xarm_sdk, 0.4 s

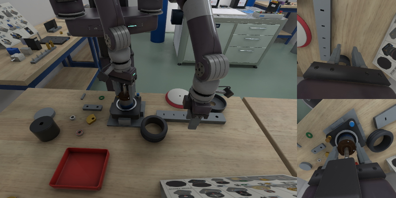R 411 -28 125, 0 0 -100, 65 76 0, 57. L 600 182 96, 0 0 -100, 93 -35 0, 36. Base. Camera 851 -71 499, -69 23 -68, 30 95 2
right.set_servo_cartesian([411.1, -28.1, 124.8, 179.8, 0.0, 139.6])
right.set_gripper_position(518)
left.set_servo_cartesian([600.2, 181.5, 96.0, 180.0, -0.1, 69.2])
left.set_gripper_position(327)
base.move(0.0, 0.0, 0.0)

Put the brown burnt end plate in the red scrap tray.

right.set_servo_cartesian([411.3, -27.6, 129.9, 180.0, 0.0, 139.6])
right.set_gripper_position(426)
left.set_servo_cartesian([600.1, 181.5, 96.1, 180.0, -0.1, 69.2])
base.move(0.3, 0.0, 0.0)
